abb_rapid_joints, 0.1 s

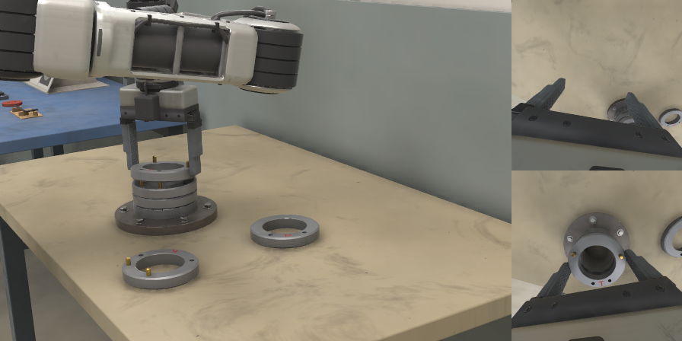R joints 79 14 -87 105 -100 93 61, 357 10 87, -1 0 -100, 48 -88 0, 99. L joints 107 45 -106 96 -79 85 -115, 470 217 168, 0 0 -100, 27 -96 0, 110. Torso joints 435. Base. Camera -256 -1039 420, 58 77 -28, 79 -61 -4
T_ROB_R: MoveAbsJ [78.9,14.4,-86.6,104.8,-99.8,93.4,61.3], vmax, fine, tool0;
T_ROB_R: g_MoveTo 99.1;
T_ROB_L: MoveAbsJ [107.0,45.3,-106.1,96.2,-78.8,84.9,-115.3], vmax, fine, tool0;
T_ROB_L: g_MoveTo 110.0;
Set_torso [434.5];
Set_base [0.0,0.0,0.0];

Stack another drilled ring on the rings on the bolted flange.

T_ROB_R: MoveAbsJ [78.8,14.4,-86.7,104.8,-100.0,93.3,61.3], vmax, fine, tool0;
T_ROB_R: g_MoveTo 89.0;
